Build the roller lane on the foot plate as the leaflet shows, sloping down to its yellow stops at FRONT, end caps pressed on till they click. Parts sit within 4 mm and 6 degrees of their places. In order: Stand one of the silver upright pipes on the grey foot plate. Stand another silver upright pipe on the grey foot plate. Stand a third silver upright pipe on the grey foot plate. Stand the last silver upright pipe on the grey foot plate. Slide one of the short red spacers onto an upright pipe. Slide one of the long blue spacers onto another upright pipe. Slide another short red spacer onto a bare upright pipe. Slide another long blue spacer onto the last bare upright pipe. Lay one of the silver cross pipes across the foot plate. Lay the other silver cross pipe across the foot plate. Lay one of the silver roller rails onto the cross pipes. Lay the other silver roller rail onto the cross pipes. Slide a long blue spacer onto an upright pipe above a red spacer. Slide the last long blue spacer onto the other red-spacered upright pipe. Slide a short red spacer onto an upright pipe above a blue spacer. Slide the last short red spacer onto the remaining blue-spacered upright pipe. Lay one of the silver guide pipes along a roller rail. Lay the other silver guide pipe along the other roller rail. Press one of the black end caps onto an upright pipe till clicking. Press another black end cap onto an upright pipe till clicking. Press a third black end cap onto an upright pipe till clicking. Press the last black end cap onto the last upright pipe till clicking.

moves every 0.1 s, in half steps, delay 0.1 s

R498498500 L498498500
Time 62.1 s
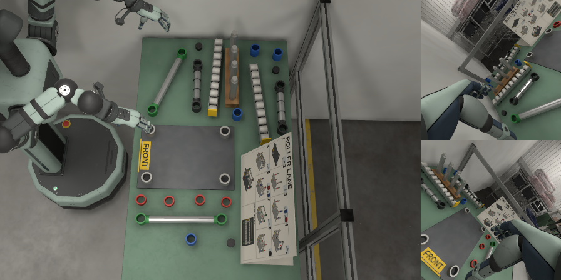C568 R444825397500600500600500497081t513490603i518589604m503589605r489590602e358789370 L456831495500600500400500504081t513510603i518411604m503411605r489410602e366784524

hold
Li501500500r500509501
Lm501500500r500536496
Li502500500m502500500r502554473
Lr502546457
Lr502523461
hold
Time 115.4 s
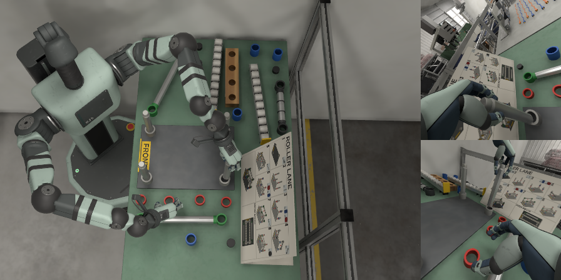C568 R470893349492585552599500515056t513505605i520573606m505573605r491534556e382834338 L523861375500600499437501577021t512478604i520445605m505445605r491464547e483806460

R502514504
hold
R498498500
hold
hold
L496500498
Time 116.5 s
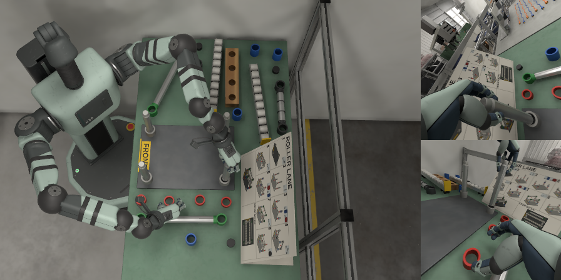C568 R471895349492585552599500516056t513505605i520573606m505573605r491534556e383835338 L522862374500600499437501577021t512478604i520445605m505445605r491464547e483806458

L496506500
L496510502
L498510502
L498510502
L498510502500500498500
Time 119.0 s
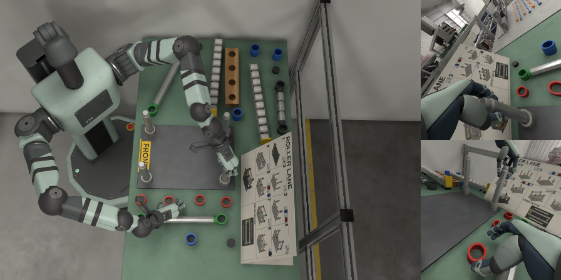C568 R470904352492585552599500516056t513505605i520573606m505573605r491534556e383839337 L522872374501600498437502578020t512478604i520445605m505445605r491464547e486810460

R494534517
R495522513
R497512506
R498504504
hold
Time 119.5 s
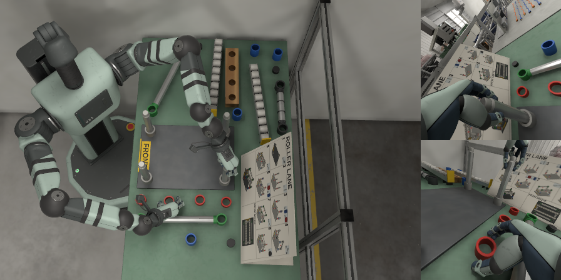C568 R469909354492585552599499516056t513505605i520573606m505573605r491534556e383842336 L522872374501600498437502578020t512478604i520445605m505445605r491464547e486810460

hold
Rt500503500i500498500m500497501 L498502500t500491498i499504499m500505498
Rt500506500i500494500m500493501 Lt501500500i500501500m500501500
Rt500509500i500491500m500490500 Lt500501500i500499500m500499500
Rt500511500i500489500m500488500
Rt500511500i500489500m500487500 Lt500500499i500498500m500498500
Rt500510500i500488500m500488500
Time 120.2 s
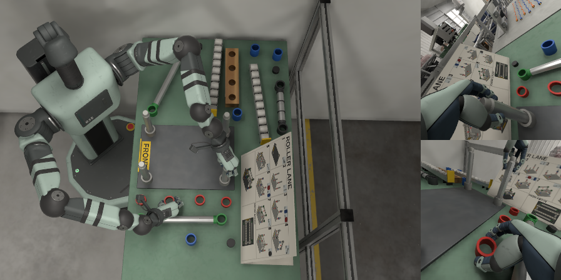C568 R469909354492585552599499516035t513515605i520562606m506563606r491534556e383842336 L522873374501600498437502578025t512481604i520444605m504443605r491464547e486810459

Rt500501499i500498499m499499499 Lt500504500i500495500m500494500
Rt501507498i499498499m499498498r500500499 Lt500508500i500492500m500492500r500501504
Rt501514497i499496498m499496497r500500497 Lt500510500i500489500m500490500
Rt501516497i499494499m499494498 Lt501511500i500488500m501489500r500501504
Ri499492498m499492498 L498498502t501508500i500490500m501491500r500501504
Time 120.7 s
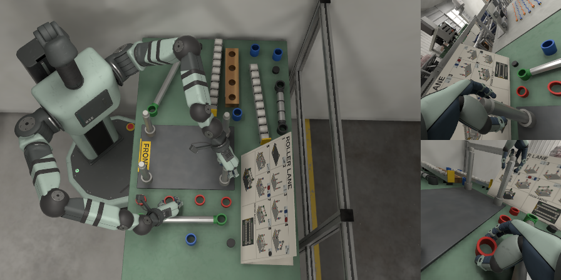C568 R469910354492585552599499516034t513515604i520561605m506562605r491534554e383842336 L522873374501600498437502578042t512488604i520434605m505434605r491465550e486810459

Rr500500498 Lr500501504
Rr500500498 Lr500501504
Rr500500498
hold
Rr500500498
R498494500 L498490500
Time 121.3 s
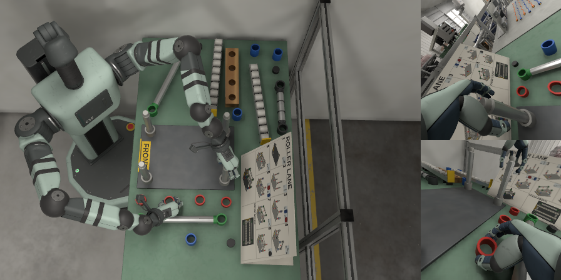C568 R469910354492585552599499516033t513515604i520560605m505562605r491534551e383842336 L522873374501600498437502578056t513495604i520426605m505427605r491466555e486810460

R498482500 L498478500
R498456500t501513498i500494499m500494499r500501498 L500456504500496500500
R498426502500502500500t501510498i500495499m500495499 L505430509498490502500
R495404509498504500500 L517418524496482502500
R493392513498506500500r500501499 L533426544495472505500
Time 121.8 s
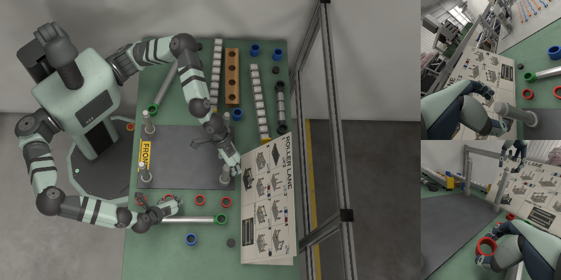C568 R469895354493585552599500514033t513515604i520560605m505562605r491535548e380833337 L524859376500600497432502573056t513495604i520426605m505427605r491466555e483805460

R492388519498506500500e477450509 L549446561495466507500
R495388527498504500500 L561468569493464507500e509504523
R492394537498504500500 L561486573493462505500e515510528
R488402552498506500500r500501499 L560500578493462505500
R480416567498506500500 L556508580493462505500
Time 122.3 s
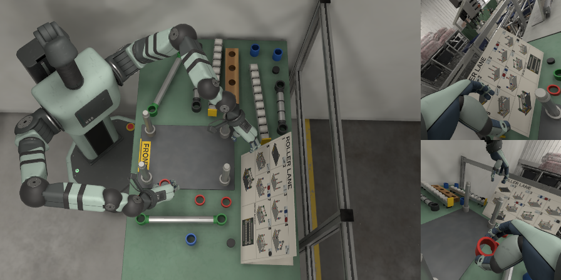C568 R467867363495586551600500509033t513515604i520560605m505562605r491536547e373819341 L539852394497599490411502546056t513495604i520426605m505427605r491466555e484805469

R473430578500506500500t501512498 L552512580492464503500
R468446588500504500500 L550518579492464501500
R467462597498504500500t501513498i499494499m500494499 L550522579492462501500
R466476603498506500500t501514498i499493499 L546524579492462503500
R466488607500506498500t501515497m500493498 L540526580490462501500
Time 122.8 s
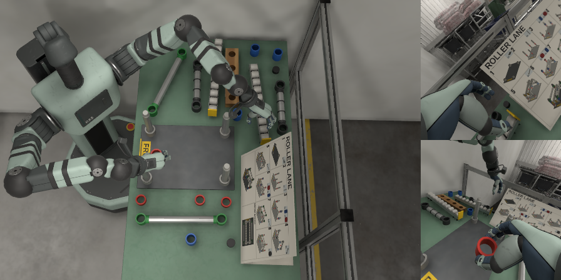C568 R459854387498587549600500504033t513516604i520560605m505562605r491536546e366809345 L553857415499598481401501512056t513495604i520426605m505427605r491466555e488809481

R464496607500504498500 L538526580490462499500
R462500607498504500500 L537524578492464499500
R464504601498506500500e515476524 L535524576492464499500
R468510590 L530528581492462499500
R474516570500502500500 L526528582492462497500
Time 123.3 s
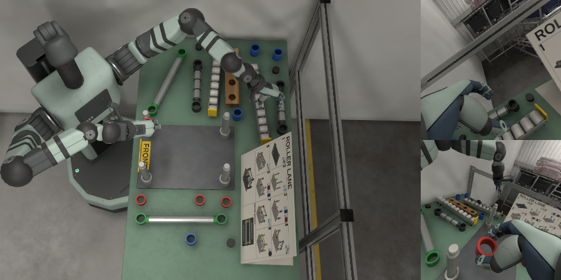C568 R451854415501588548600500499033t513516604i520560605m505562605r491536546e367803351 L564864437507596473403501477056t513495604i520426605m505427605r491466555e490814492

R481518545t500512498m500494498 L522526580492464497500e508530535
R488514522t500510499i499495499m500495499 L521524578492464497500
R495506507 L521524578491462495500
R496502500 L520524580493462495500
L516526585493462495500
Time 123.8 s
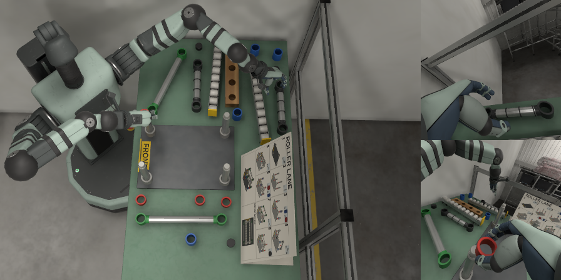C568 R448858421501588548600500499033t512515605i519560605m505562605r491536546e369801353 L571872459520593470417501445056t513495604i520426605m505427605r491466555e491822501

L514526587493462495500
L512524587493464493500
R498498500500502500500 L509526590493462493500
L506526588495462493500
L504528588495462493500
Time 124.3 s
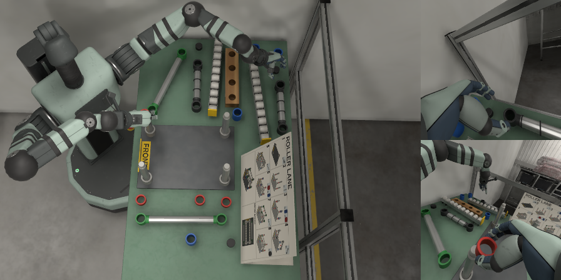C568 R448858421501588548600500498033t512515605i519560605m505562605r491536546e369801354 L575879481534590473439500421056t513495604i520426605m505427605r491466555e491828509

L504530588495462493500
L501532591497462492500
L497534593497464490500
L495536591497468490500
L496538585499472492500e493556527
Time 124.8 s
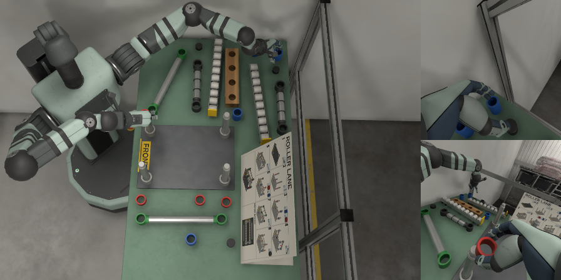C568 R448858421501588548600500498033t512515605i519560605m505562605r491536546e369801354 L577889508550586485472500404056t513495604i520426605m505427605r491466555e489840518

L496534567500480496500e492558521
L495528545
L495516523
L495504509500498498500
hold
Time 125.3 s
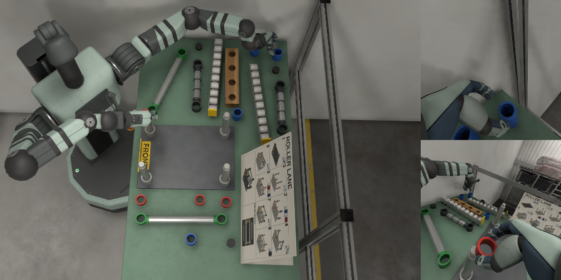C568 R448858421501588548600500498033t512515605i519560605m505562605r491536546e369801353 L576895519552585489481500402056t513495604i520426605m505427605r491466555e488851522

hold
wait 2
R496498500
R494498501 L494496501
hold
hold
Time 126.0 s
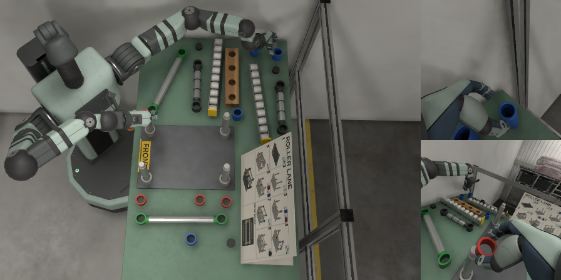C568 R448858421501588548600500498033t512515605i519560605m505562605r491536546e369801353 L576895519553584490481500402056t513495604i520426605m505427605r491466555e488851522

hold
R497500506
R496500515
R496500519
R496502519500498498500
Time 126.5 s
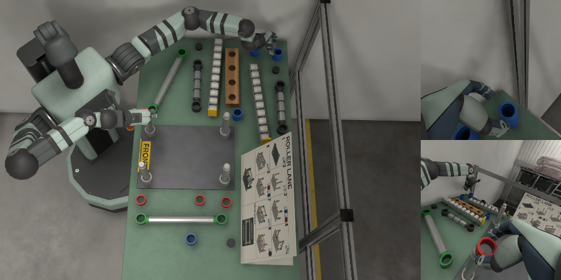C568 R448858424501588548600500498033t512515605i519560605m505562605r491536546e370800355 L576895519553584490481500402056t513495604i520426605m505427605r491466555e488851522

R498504514
R497506510
R496510504
R494514503
R494516501
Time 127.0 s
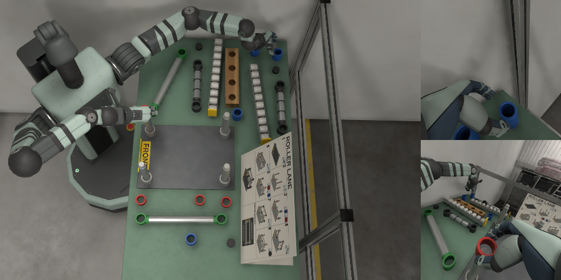C568 R448860426501588548600499499033t512515605i519560605m505562605r491536546e372800356 L576895519553584490481500402056t513495604i520426605m505427605r491466555e488851522

R496516500
R498520500
R496524500
R496530500
R498538500
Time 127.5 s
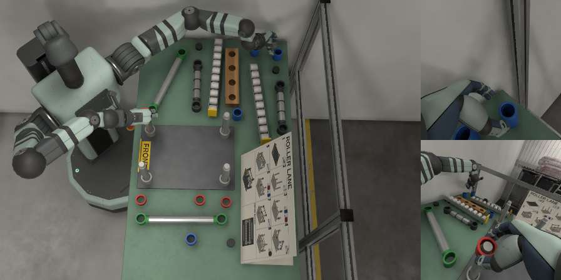C568 R448867426501588548600499499033t512515605i519560605m505562605r491536546e375802355 L576895519553584490481500402056t513495604i520426605m505427605r491466555e488851522

R498548500
R496554500
R496562500e539536487
R496566500
R498566498
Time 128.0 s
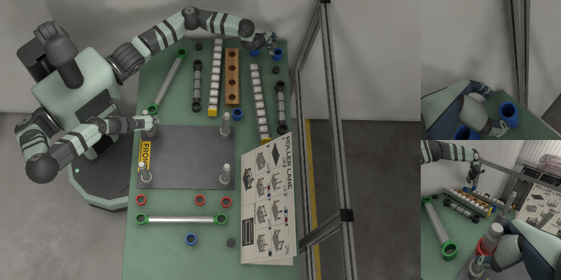C568 R448882427501588548600499499033t512515605i519560605m505562605r491536546e384810352 L576895519553584490481500402056t513495604i520426605m505427605r491466555e488852522

R498560498
R496552500
R498542500
R498534500
R498524500
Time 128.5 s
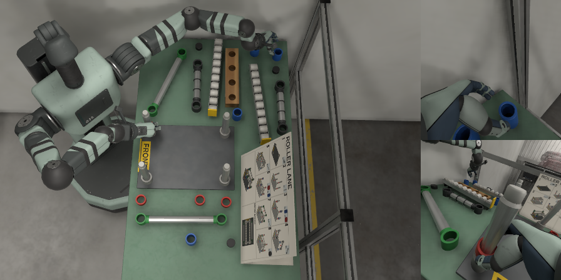C568 R448896426501588548600499499033t512515605i519560605m505562605r491536546e391818351 L576895519553584490481500402056t513495604i520426605m505427605r491466555e488852522

R496514500
R496508500
R496504500
hold
hold
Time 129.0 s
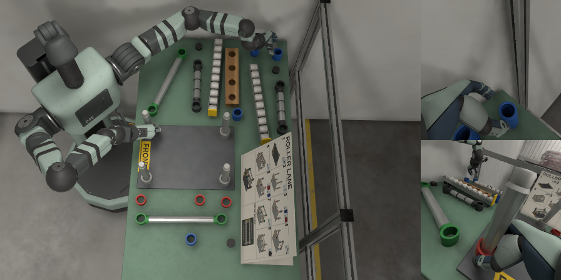C568 R448898426501588548600499499033t512515605i519560605m505562605r491536546e393820350 L576895519553584490481500402056t513495604i520426605m505427605r491466555e488852522

hold
L498502500
L502510500
L506520497e507486491
L511530495502502500500e512478482
L513534494e514478478
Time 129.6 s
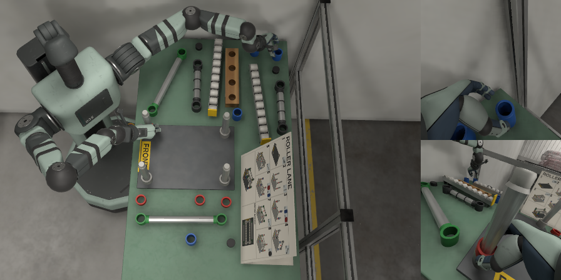C568 R448898426501588548600499499033t512515605i519560605m505562605r491536546e393820350 L579900518552585490481500402056t513495604i520426605m505427605r491466555e489848520

L512530497
L506524497
L504514500
L500504500
L498498500500500500500
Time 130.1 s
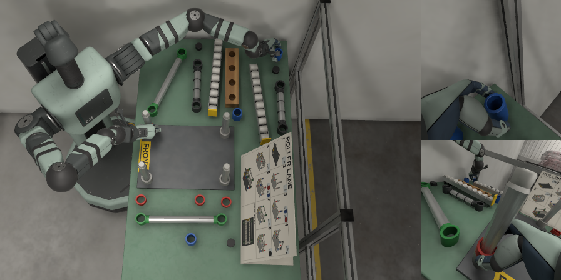C568 R448898426501588548600499499033t512515605i519560605m505562605r491536546e393820350 L581906517552585490480501402056t513495604i520426605m505427605r491466555e492846516

hold
hold
Rt501508499i500496500m500496499 Lt500496500i500502500m500502500
Rt500503500i500499500m500499500 Lt500493500i500505500m500505500
Rt500499500i500501500m500501500 Lt500490500i500509500m500509500
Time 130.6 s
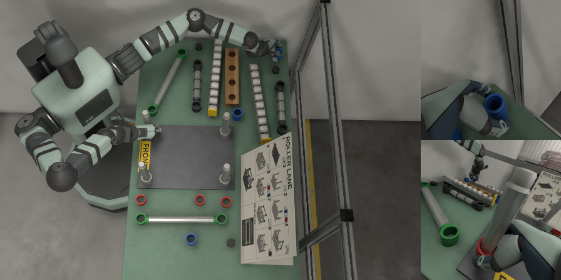C568 R448898426501588548600499499034t512515605i520561606m505562606r491536546e393820350 L581906517552585490480501402051t513492604i520428605m505428605r491466555e492846516

Lt500489500i500511500m500511500
Rt500499500i500501500m500501500 Lt500489500i500511500m500511500
Rt500499500i500501500m500501500 Lt500490500i500511500m500511500
Rt500497500i500503500m500503500 Lt500499500i500501500m500501499
Rt500494500i500507500m500506500r500499503 Lt500492498i499501499m500503498r500500499
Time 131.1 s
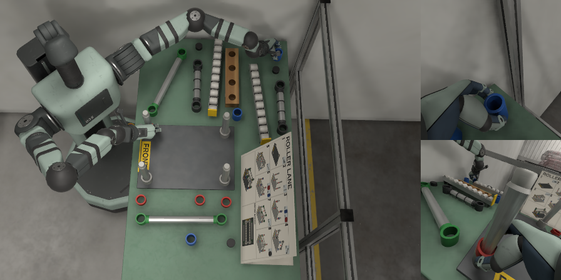C568 R448898426501588548600499499038t512513605i520563606m505565606r491536546e393820350 L581906517552585490480501402035t513486605i520439606m506438606r491466555e492846516

Rt501492500i500510500m500509500r500498505 Lt501486497i499503498m499504497r500500497
Ri500509500r500498506 Lt501485497i499505499m499506498
Rr500499505 Lt501485497i499508499m500508498
Rr500499504 Lt501486497r500500498
Lr500500498
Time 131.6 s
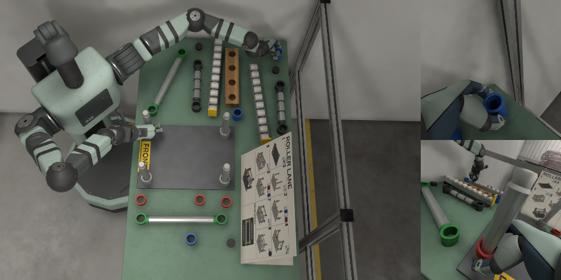C568 R448898426501588548600499499056t513505605i520574606m505573606r491534553e393820350 L581906517552585490480501402034t513484604i520438605m505437605r491466552e492846516

Rr500500502 Lr500500498e505484489
Lt500490499i500505499m500506499r500500498e506468481
Lr500499498e507464477
Lr500499498e505464475
Lr500499498e507464471
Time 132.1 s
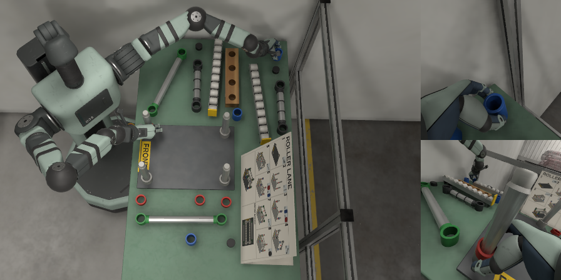C568 R448898426501588548600499499056t513505605i520574606m505573606r491534555e393820350 L581906517552585490480501402034t513485605i520438605m506437605r491465549e492841513

Le506464467
Le508466463
Lt501489498r500499499e506470463
Le507474461
Le507474457
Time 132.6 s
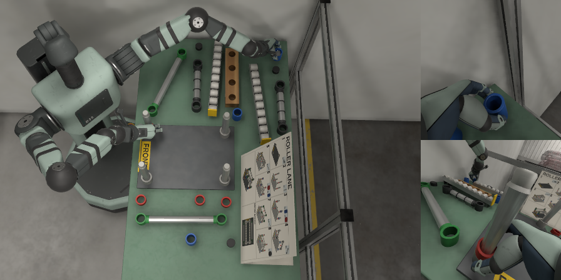C568 R448898426501588548600499499056t513505605i520574606m505573606r491534555e393820350 L581906517552585490480500402034t513484605i520438605m506437605r491464547e494829503

Le507478455
Le506482453
Le506486451
Le506488449
Le506492447
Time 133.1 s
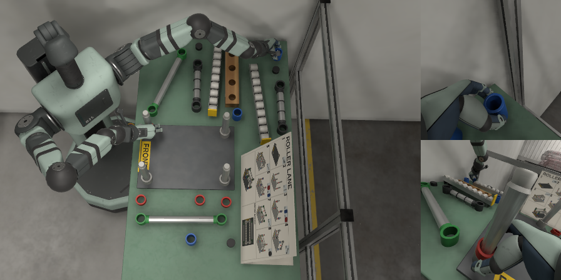C568 R448898426501588548600499499056t513505605i520574606m505573606r491534555e393820351 L581906517552585490480500402034t513484605i520438605m506437605r491464547e496824490

Le506498449
Le506502451
Le506506451
Le506510451
Le506516451
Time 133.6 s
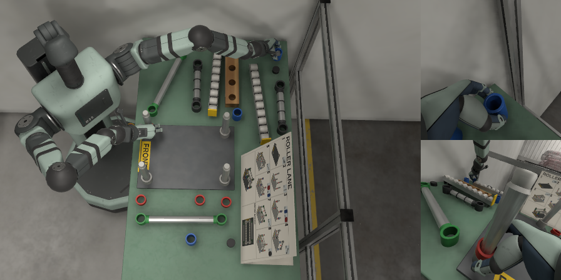C568 R448898426501588548600499499056t513505605i520574606m505573606r491534555e393820351 L581906517552585490480501402034t513484605i520438605m506437606r491464547e497824477

L496496500e505516455
R497490494 L496486500e500506470
R497476488 L496474498500502500500e496492486
R496452486 L485458478500508500500
R498428482502496500500 L474448451500514500500
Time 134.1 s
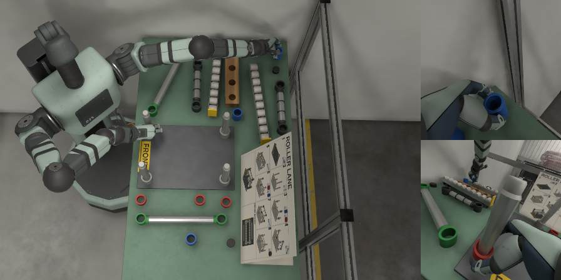C568 R448893424501588548600499499056t513505605i520574606m505573606r491534555e388816350 L580901515552585488478500403034t513484605i520438605m506437606r491464547e496822469

R496416464502492500500 L465444428500524500500
R495418444502490500500e420488471 L464444414500532502500
R497424428502488500500e422502467 L461450406500536502500t501488497i499505499
R498428418500486500500e426506473 L456458404500538502500t501489498
R496430412500486500500 L455462407500538502500
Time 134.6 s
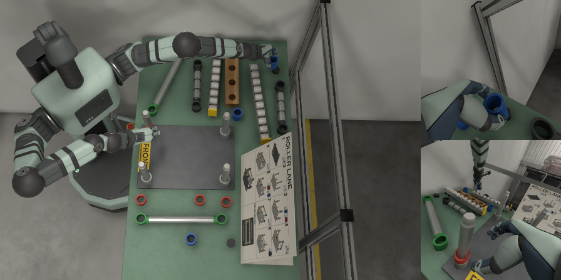C568 R448872409497587549600499508056t513505605i520574606m505573606r491534555e368813343 L570888492545585475451500413034t513484604i520438605m506437606r491464547e483805460

R491434410502486502500 L457464408500538500500t501490498
R491436408502486502500 L457464408500538500500
R495438406500486500500 L456464404500538502500
R497444406500486500500 L458464400500538502500e451472478
R497452404502486502500 L458464400500540502500e451476478
